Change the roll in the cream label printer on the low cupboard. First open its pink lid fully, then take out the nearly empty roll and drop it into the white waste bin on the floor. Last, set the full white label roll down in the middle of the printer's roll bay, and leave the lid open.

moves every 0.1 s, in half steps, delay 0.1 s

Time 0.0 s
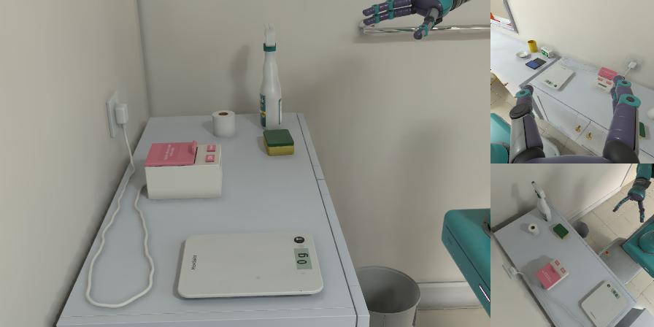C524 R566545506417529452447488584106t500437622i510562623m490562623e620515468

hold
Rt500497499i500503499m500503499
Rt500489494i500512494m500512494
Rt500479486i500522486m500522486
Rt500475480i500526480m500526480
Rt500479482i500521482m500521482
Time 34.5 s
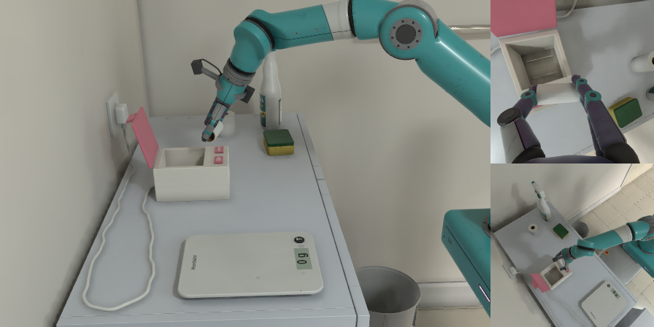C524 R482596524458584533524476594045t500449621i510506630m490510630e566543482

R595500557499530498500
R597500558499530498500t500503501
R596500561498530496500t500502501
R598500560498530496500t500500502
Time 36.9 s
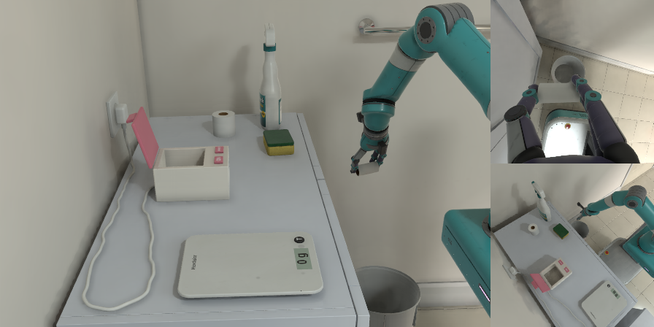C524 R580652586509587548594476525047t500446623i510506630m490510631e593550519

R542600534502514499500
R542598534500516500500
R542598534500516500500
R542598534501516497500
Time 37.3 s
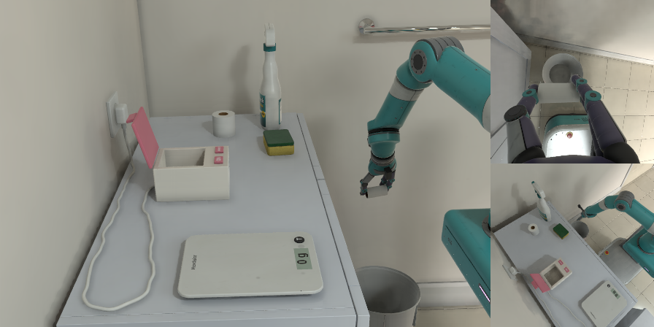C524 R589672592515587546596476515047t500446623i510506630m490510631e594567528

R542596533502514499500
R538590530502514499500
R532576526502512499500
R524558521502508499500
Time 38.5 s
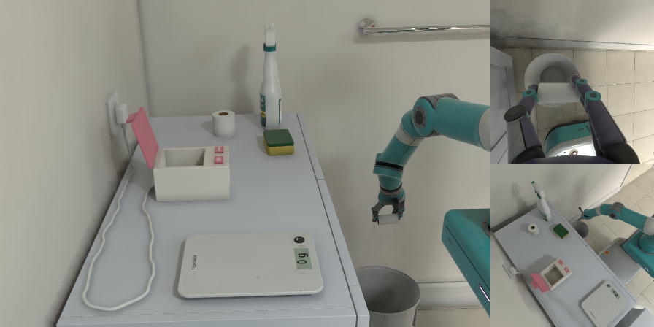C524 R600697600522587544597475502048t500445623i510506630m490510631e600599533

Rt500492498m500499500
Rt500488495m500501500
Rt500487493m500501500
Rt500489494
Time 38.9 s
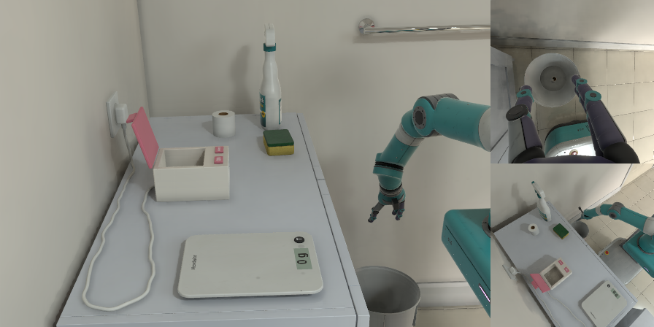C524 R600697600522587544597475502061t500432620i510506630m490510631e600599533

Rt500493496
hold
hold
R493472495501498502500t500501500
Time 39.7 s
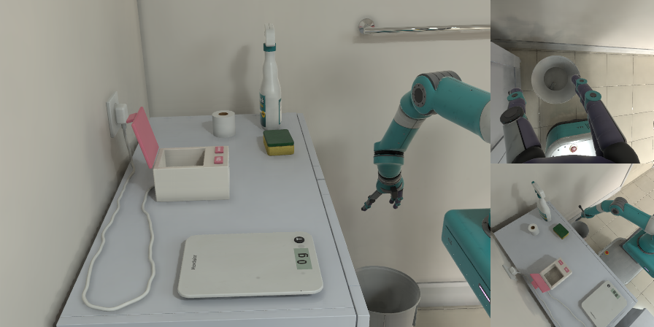C524 R596684598519586547597476504070t500424615i510506630m490510631e599586533

R470392477502492504500
R468394478502492504500t500499500
R468392478504492503500
R464394478504492503500
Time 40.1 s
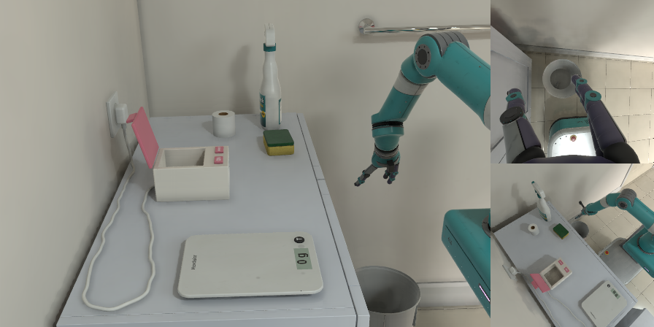C524 R590662594514585550597479509071t500422614i510506630m490510631e596565528

R459396478502492504500t500501500
R455398478503492505500
R448400477505490504500
R443404477505490504500t500499500
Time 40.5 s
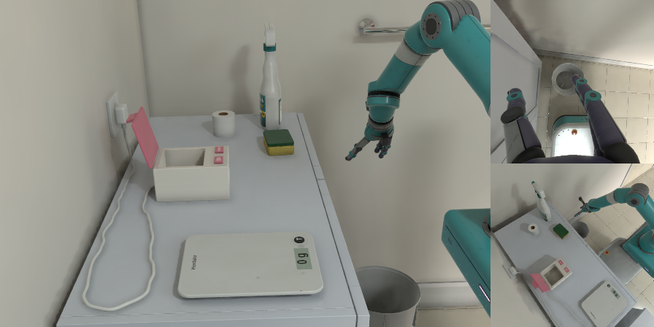C524 R581641590508584553597481514070t500423615i510506630m490510631e596548519

R440408479505490504500
R434412480505490504500
R429414480505488504500t500501501
R423420481505488506500
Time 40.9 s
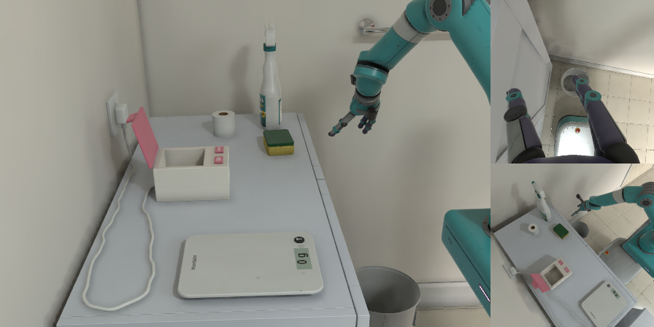C524 R568622586502582557596483521071t500422614i510506630m490510631e594538508

R419424483505488506500
R413432484508486507500t500501500
R408440487508486507500
R402450490508484507500
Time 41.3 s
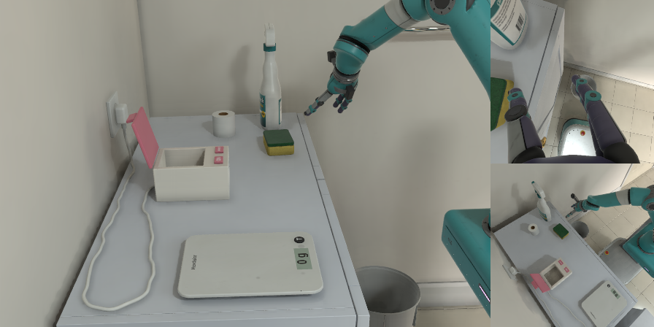C524 R551607582493579561595486529070t500424615i510506630m490510631e592533501

R397460492508484507500t500499499
R393472494509482509500t500498499
R390482500509482509500
R390498509510480511500
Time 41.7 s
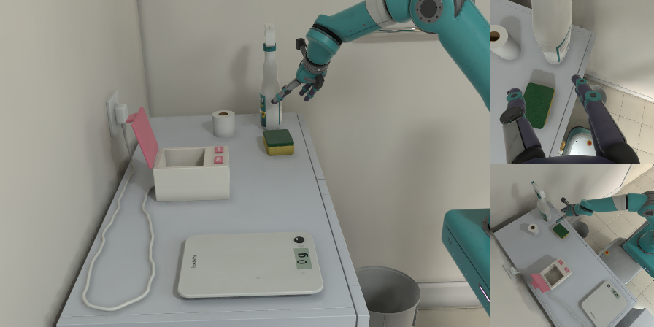C524 R529599581482575564591489539071t500423614i510506630m490510631e585536500

R394514517513478511500
R402528524513478511500t500501500
R411536528512478510500
R427538529510480511500
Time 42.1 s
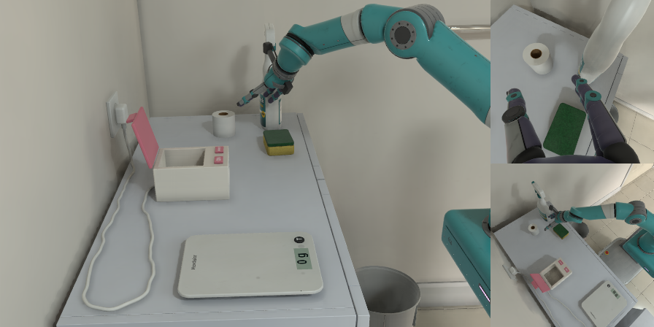C524 R508602584468569565585491551071t500423614i510506630m490510631e575548504

R446534526509484509500
R471520517t500499500
hold
hold
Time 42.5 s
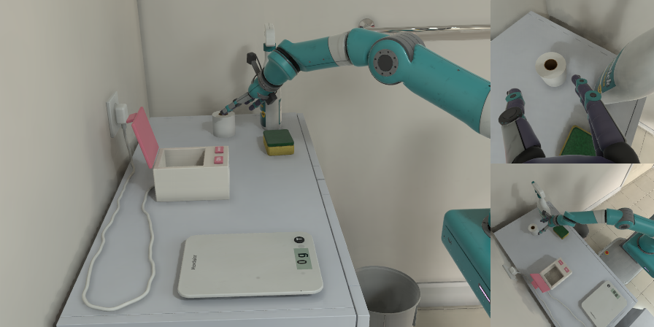C524 R498608589460564565581492558071t500422614i510506630m490510631e569561508

Rt500501501
hold
hold
R491516514508496507500t500501500
R482532525514492513500
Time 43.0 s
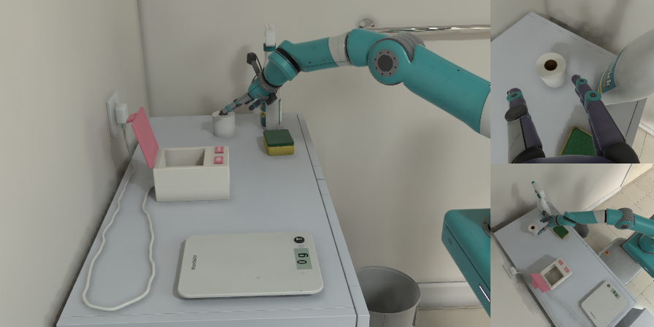C524 R498608589459564565581492558071t500423615i510506630m490510631e569561508

R475542531517490516500
R474538532518490518500t500499499
R474534529515492517500
R476528528514492515500
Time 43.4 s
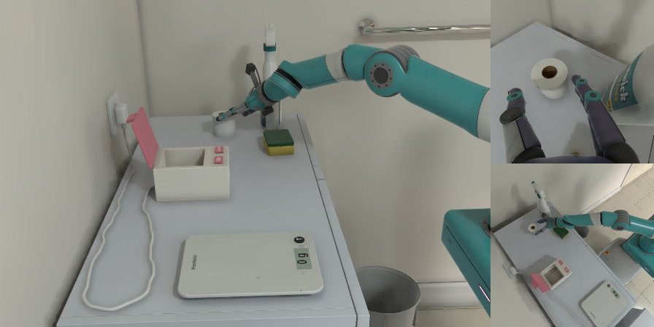C524 R493614594450552569578493562070t500424615i510506630m490510631e569569511

R477524525514492513500
R478520523511494512500
R485514514507496510500
hold
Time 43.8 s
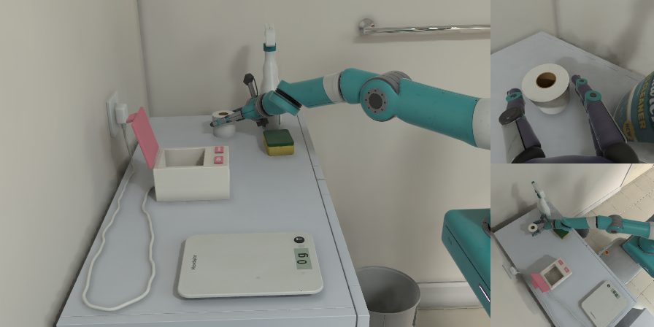C524 R489619599442541570576495565071t500423614i510506630m490510631e568583514

hold
hold
Rt500508505
Rt500521508
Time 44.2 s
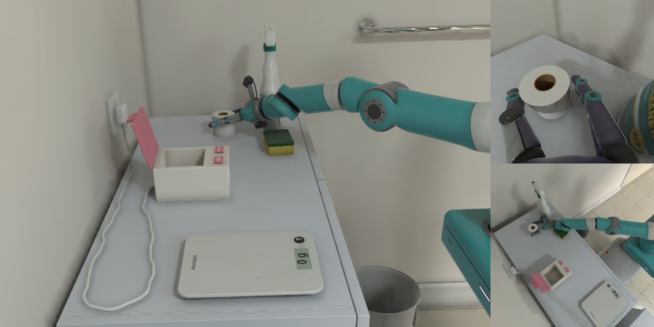C524 R488620600440539570575496566071t500423614i510506630m490510631e568587514

hold
Rt500523505
Rt500525502
Rt500527500
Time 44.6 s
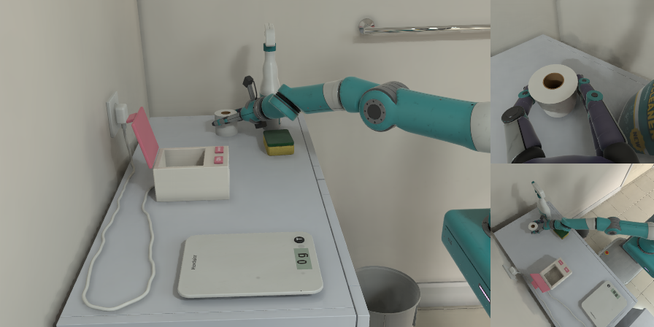C524 R488620600440538570575496566055t500442621i510511631m490513631e568587514

Rt500529498
Rt500531496
Rt500530496i501486498
Rt500527498i501483497m499490499
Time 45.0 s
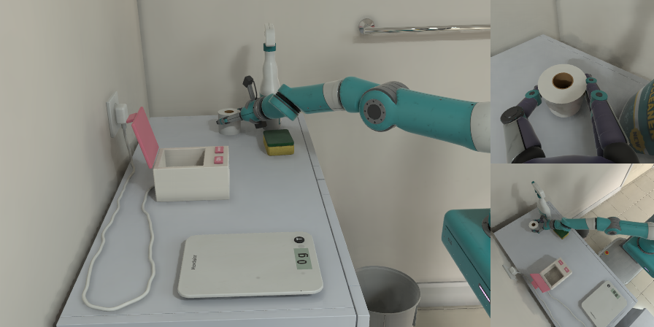C524 R488620600440538570575496566053t500455621i510523633m490522632e568587514

hold
hold
R502474490495502496500
R502450479490504494500
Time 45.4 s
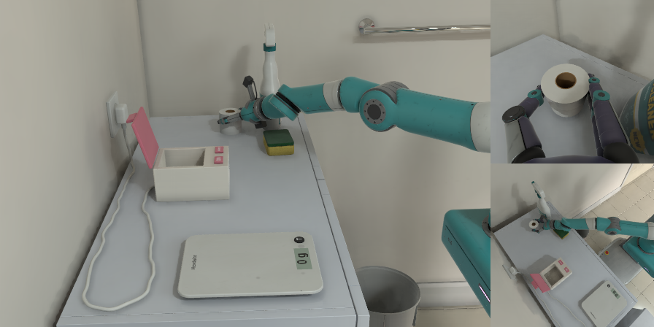C524 R488620600441539570575496566053t500458621i510525633m490525633e568587514

R505438466485508492500
R509446457479508490500
R515456445473510487500
R522466434469512484500
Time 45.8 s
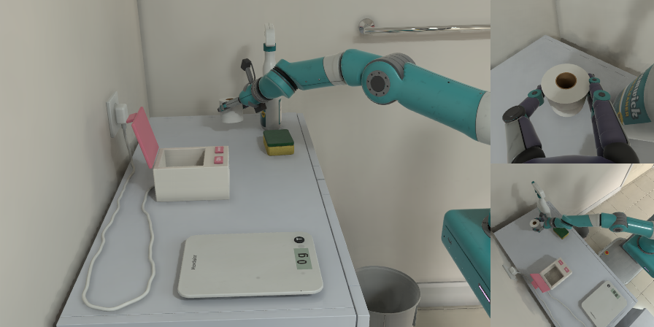C524 R489609593447550568578499562053t500458621i510526633m490525633e568572511

R526476428468512482500
R528486427467514483500
R526490428467514483500
R526490428466514482500
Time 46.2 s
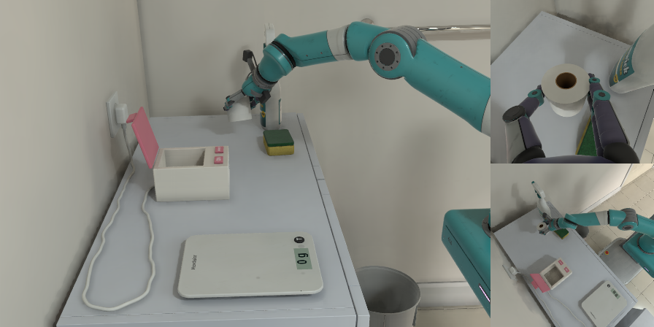C524 R495605578459570559584503555053t500458621i510526633m490525633e569558505

R528490427466512482500
R528492427466514482500
R526494428467514483500
R526498428467514483500
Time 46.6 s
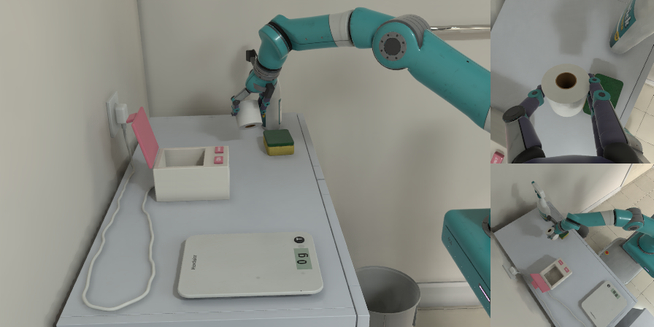C524 R500603563473586544589504546053t500458621i510526633m490525633e569552500

R526500428466514482500
R526502428466514482500
R524506429466512482500
R527508430465514484500
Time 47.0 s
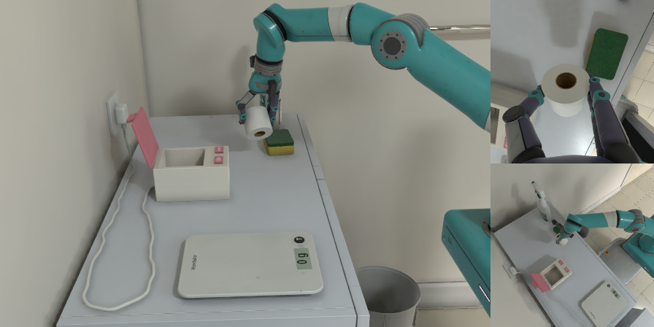C524 R505603548487596525593503536053t500458621i510526633m490525633e568551498

R524510429465514484500
R524512429466514482500
R524516429466512482500
R525518431466514482500
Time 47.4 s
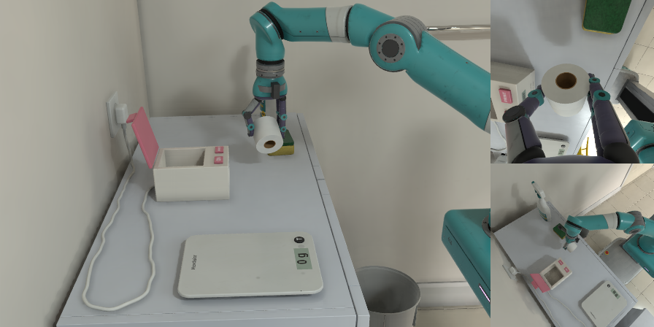C524 R510605533499600502596500527053t500458621i510526633m490525633e567552497

R525518431467514483500
R523518432467514483500
R521520440469512484500
R518524452475510486500
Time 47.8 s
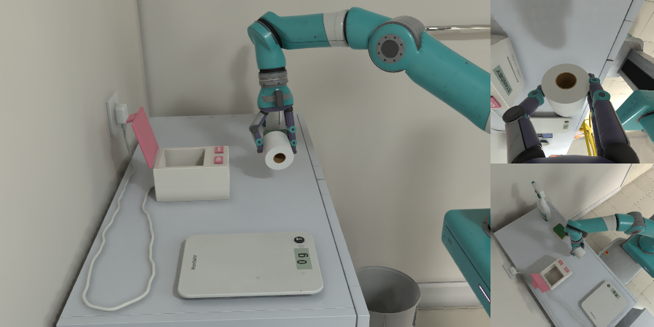C524 R515609519509597479598495518053t500458621i510526633m490525633e566552496

R514528466481508489500
R510530477486506494500
R506532486488504495500
R503534492491502496500
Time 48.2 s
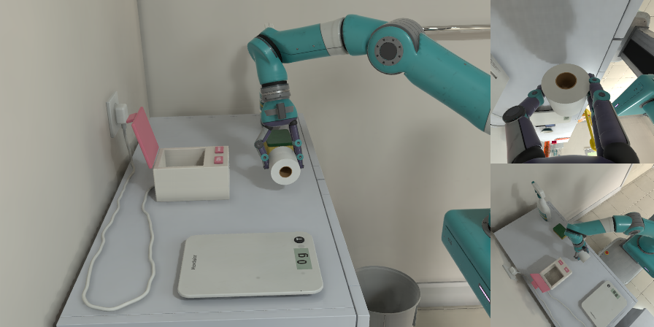C524 R518615512514593466599491514053t500458621i510526633m490525633e566553496

R500534496494502496500
R500532500
R500520500
R500508500
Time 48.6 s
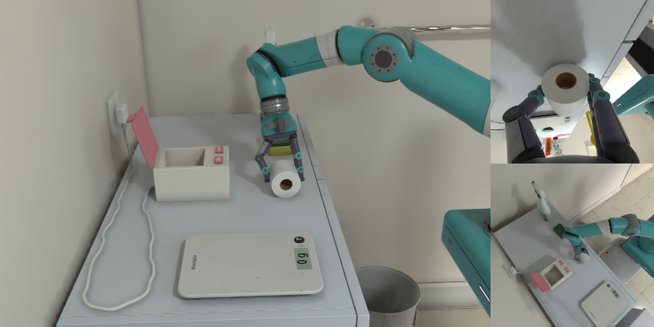C524 R518621511515591463598489514053t500458621i510526633m490526633e564557498

hold
hold
Rt500485499i500499500m500499500
R500502500499500498500t500492501m500499500
Rt500492501m500501500
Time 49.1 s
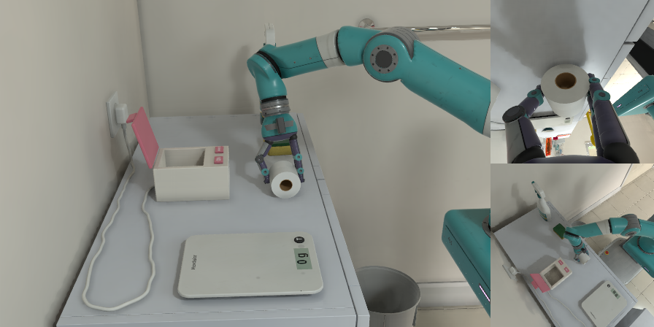C524 R518621511515592463598489514057t500454622i510525633m490525633e564557498

R500502500t500495501i500501500m500501500
Rt500496502
Rt500496501
Rt500495501
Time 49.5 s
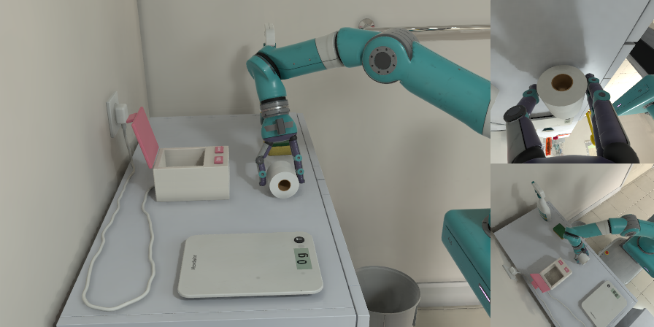C524 R518622511516591462598489514065t500446623i510525633m490525633e564557498

Rt500494499
Rt500493499
Rt500492498
Rt500493498
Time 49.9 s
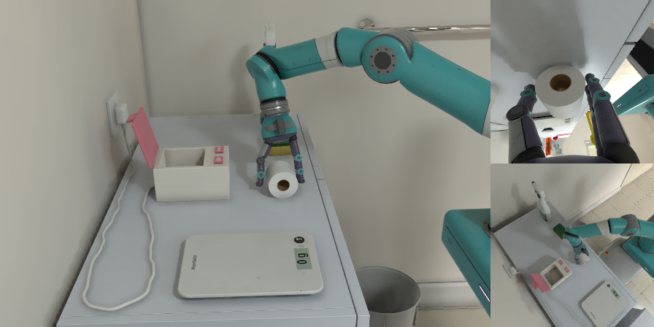C524 R518622511516591462598489514072t500439623i510525633m490525633e564557498

Rt500493497
R500496500t500497499
R498474505t500497499
R495452512
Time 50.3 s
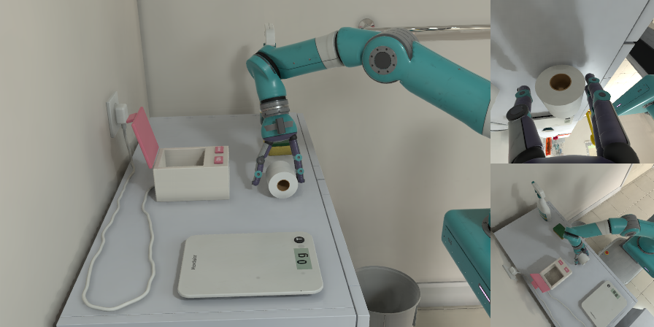C524 R518621511516591462598488514079t500432620i510525633m490525633e564557498

R494438514501500502500t500497499
R496438513501496502500
R499448507504484507500
R502464504509472513500t500501500
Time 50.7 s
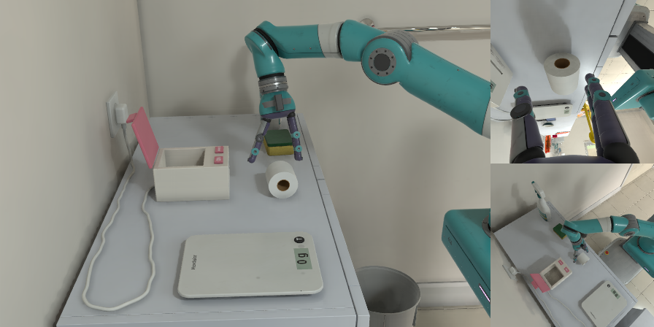C524 R517609514515592464598490516082t500429619i510525633m490526633e564558499

R506476499515462520500
R509486495515458521500t500501500
R511490495516456523500t500499500
R511490495516456523500
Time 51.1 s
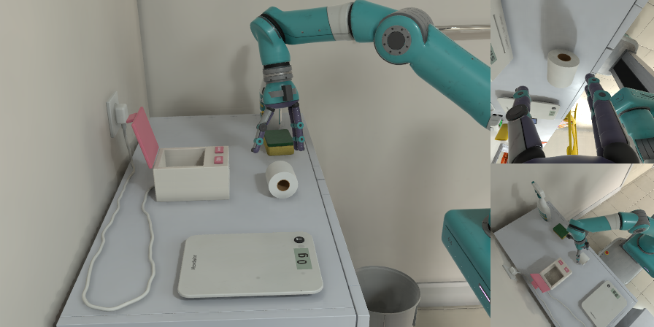C524 R518604514511597476591500541081t500431619i510525633m490526633e568548494

R509490495516456523500
R509490495516456523500t500501500
R509492495516456523500
R512490496516456523500
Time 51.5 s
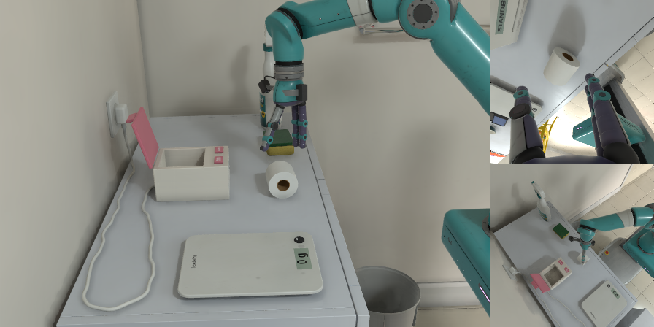C524 R520603513499599489573508568081t500430619i510525633m490526633e576536488

R512490496516456523500t500499500
R510492497516456523500
R510492497516456523500
R510492497516456523500
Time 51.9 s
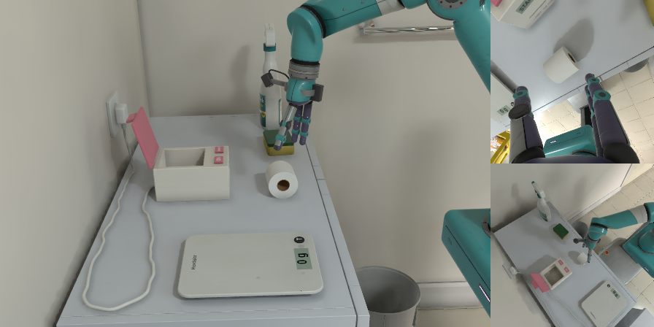C524 R522601513485599499547508588082t500429619i510525633m490526633e585528483

R512492496516456523500t500501500
R510494497515456521500
R506500499514458522500
R504506500513460520500t500499500
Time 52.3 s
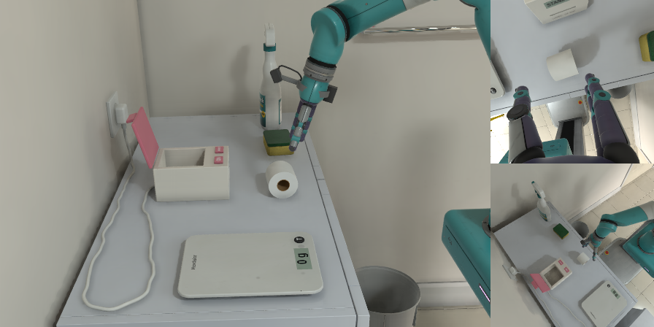C524 R524600512469595503516502599081t500430619i510525633m490526633e593523479

R503508501511466517500
R503508501509474513500
R500506500506486508500t500501500
R500502500
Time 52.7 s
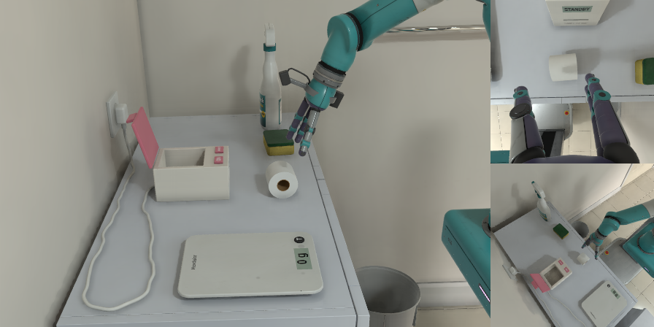C524 R524601512458591502494496600082t500429619i510525633m490526633e597521478

hold
Rt500499500
R497502499
R492520497
R484536495t500501500
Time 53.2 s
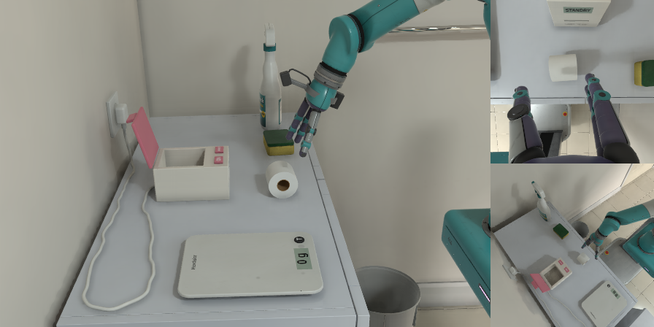C524 R524601512457590502494495600082t500429619i510525633m490526633e597521478

R481542494
R482538496
R485532497t500499500
R486528498
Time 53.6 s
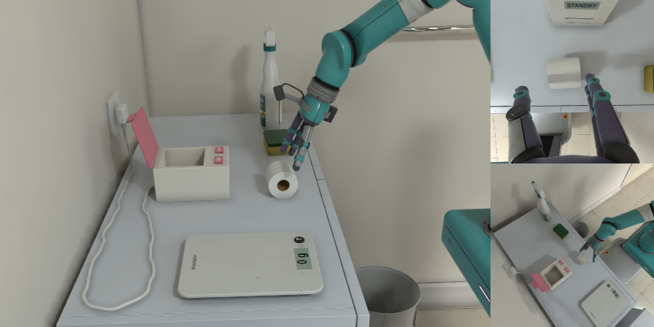C524 R520609511458591502494495600081t500431619i510525633m490526633e592523480

R487526497
R490526498
R493516499t500501500
hold
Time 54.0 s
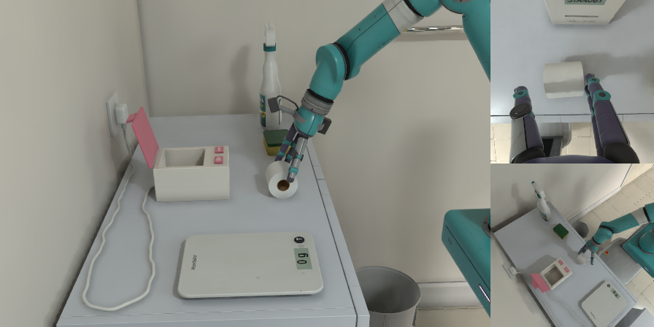C524 R518615511458591502494495600082t500429619i510525633m490526633e588526482

R500500500
Rt500499500
Rt500503501
Rt500505502
Rt500503501
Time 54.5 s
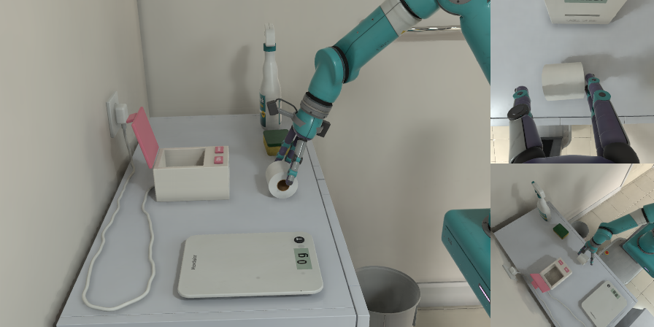C524 R517615511457590502494495600081t500430619i510525633m490526633e588526482

Rt500506502
Rt500507502
Rt500507502
Rt500507502
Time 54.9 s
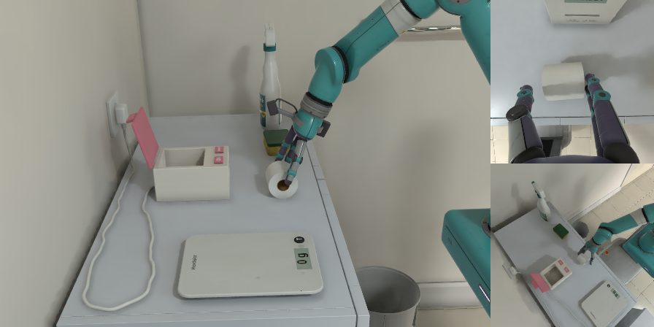C524 R517615511457590502494495600074t500437622i510525633m490526633e588526482

Rt500507502
Rt500507501
Rt500506501
Rt500505500
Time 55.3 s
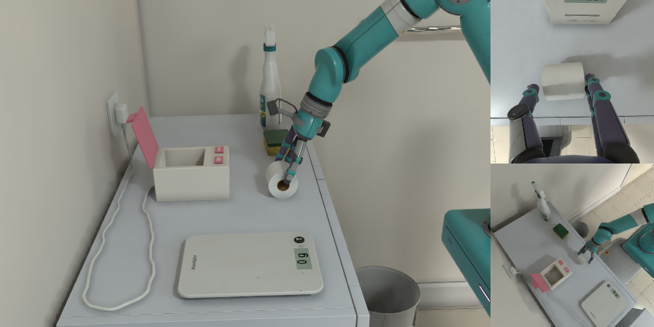C524 R517615511457590502494495600066t500445624i510525633m490526633e588526482

Rt500506500
Rt500506500
Rt500510501
Rt500513500
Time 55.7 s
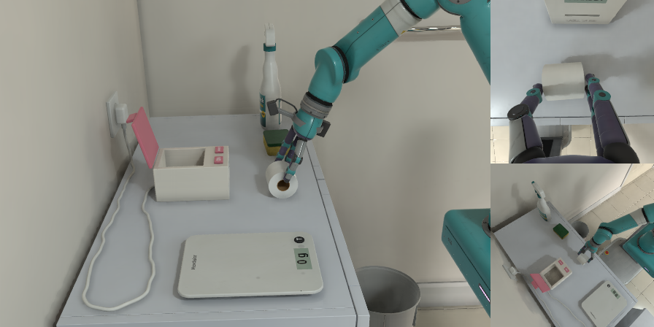C524 R517615511457590502494495600059t500453624i510525633m490526633e588526482

Rt500513500
Rt500513499
Rt500516499
Rt500517498
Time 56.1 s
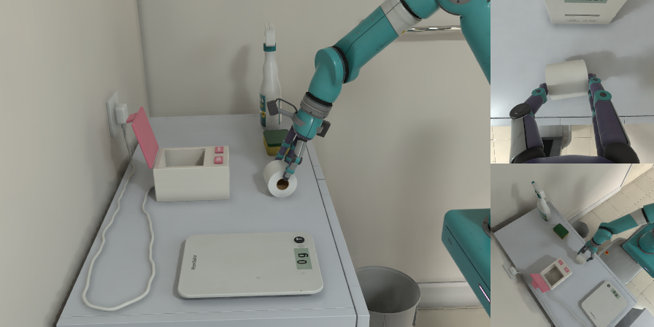C524 R517615511457590502494495600053t500461624i510528633m490529633e588526482

Rt500517498
Rt500517497m500493500
Rt500517497i501494500
hold
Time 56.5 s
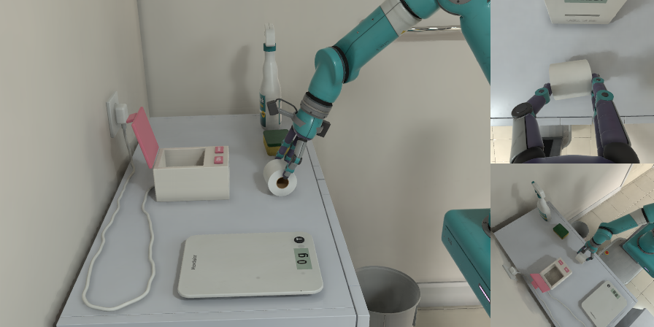C524 R517615511457590502494495600052t500467624i510533632m490534632e588526482

hold
R498486501
R496470500
R487456500498502501500
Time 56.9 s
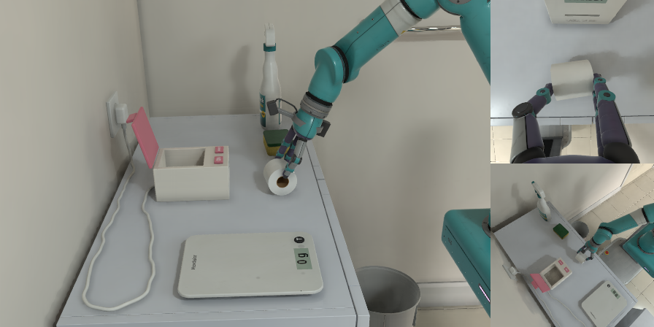C524 R517615511457590502494495600052t500469624i510535632m490536632e588526482

R476448501
R460434505497504504500
R446424505498506505500
R430428504496508506500
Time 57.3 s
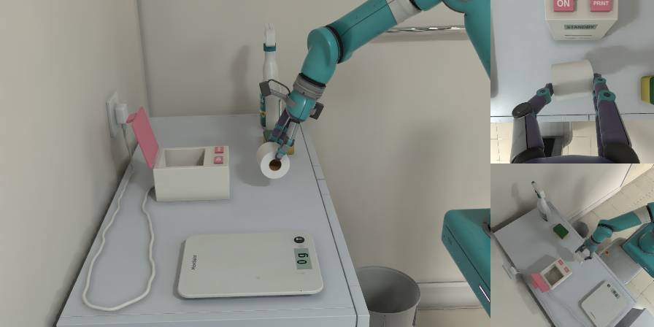C524 R512604511457590502495496600052t500469624i510535632m490536632e589525481

R415440506496510506500
R404462509496510506500
R396478508497508508500
R398494508497506508500
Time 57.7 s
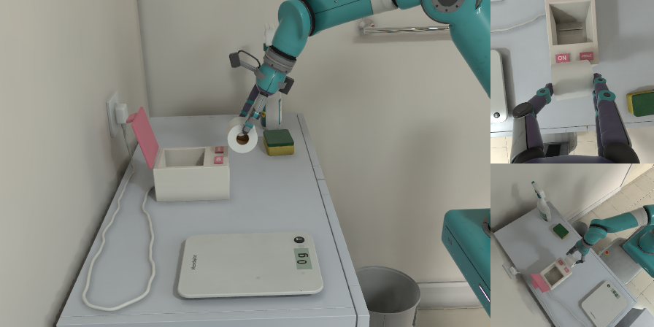C524 R496592513454589503502498600052t500469624i510535632m490536632e580530482

R403500507499506507500
R416504507498506505500
R436504506498504505500
R464502505
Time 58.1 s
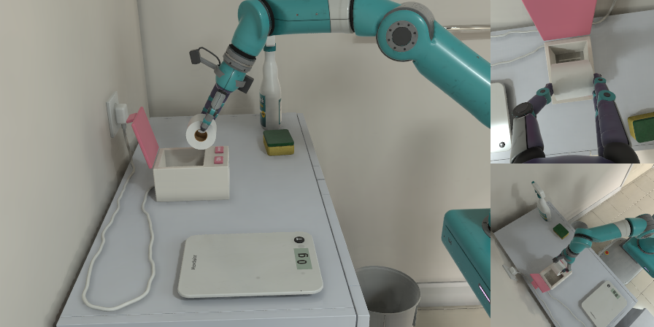C524 R476591514451587503507500600052t500469624i510535632m490536632e565547486

hold
hold
hold
R487522496
